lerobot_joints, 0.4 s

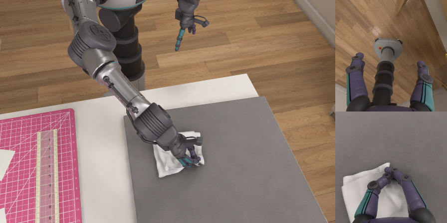R joints 102 46 43 43 -27 -43 42, 501 -375 881, 56 21 -80, 34 -94 0, 0, tips 0 1 96, 8 -5 96, -8 4 98. L joints 113 6 71 102 110 70 -1, 275 -24 902, 0 0 -100, 0 -100 0, 83, tips 0 50 96, 8 -49 97, -8 -49 97. Torso joints 275. Camera 583 -679 1510, -28 51 -82, 85 52 3
{"right_j1.pos": 101.7, "right_j2.pos": 46.0, "right_j3.pos": 43.3, "right_j4.pos": 43.1, "right_j5.pos": -26.9, "right_j6.pos": -42.7, "right_j7.pos": 41.8, "right_grip.pos": 0, "right_thumb_x.pos": 0.0, "right_thumb_y.pos": 1.3, "right_thumb_z.pos": 96.2, "right_index_x.pos": 7.6, "right_index_y.pos": -5.1, "right_index_z.pos": 95.6, "right_middle_x.pos": -7.6, "right_middle_y.pos": 4.5, "right_middle_z.pos": 98.0, "left_j1.pos": 112.5, "left_j2.pos": 6.4, "left_j3.pos": 70.9, "left_j4.pos": 102.5, "left_j5.pos": 109.6, "left_j6.pos": 70.2, "left_j7.pos": -1.2, "left_grip.pos": 100, "left_thumb_x.pos": 0.0, "left_thumb_y.pos": 50.0, "left_thumb_z.pos": 96.0, "left_index_x.pos": 7.6, "left_index_y.pos": -49.3, "left_index_z.pos": 96.7, "left_middle_x.pos": -7.6, "left_middle_y.pos": -49.3, "left_middle_z.pos": 96.7, "t1.pos": 274.6}

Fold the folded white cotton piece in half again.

{"right_j1.pos": 99.5, "right_j2.pos": 44.5, "right_j3.pos": 44.8, "right_j4.pos": 38.0, "right_j5.pos": -25.4, "right_j6.pos": -45.3, "right_j7.pos": 39.8, "right_grip.pos": 1, "right_thumb_x.pos": 0.0, "right_thumb_y.pos": 10.2, "right_thumb_z.pos": 91.3, "right_index_x.pos": 7.6, "right_index_y.pos": -8.1, "right_index_z.pos": 93.9, "right_middle_x.pos": -7.6, "right_middle_y.pos": -5.7, "right_middle_z.pos": 93.5, "left_j1.pos": 112.5, "left_j2.pos": 6.4, "left_j3.pos": 70.9, "left_j4.pos": 102.5, "left_j5.pos": 109.6, "left_j6.pos": 70.2, "left_j7.pos": -1.2, "left_grip.pos": 100, "left_thumb_x.pos": 0.0, "left_thumb_y.pos": 50.0, "left_thumb_z.pos": 96.0, "left_index_x.pos": 7.6, "left_index_y.pos": -49.3, "left_index_z.pos": 96.7, "left_middle_x.pos": -7.6, "left_middle_y.pos": -49.3, "left_middle_z.pos": 96.7, "t1.pos": 274.7}
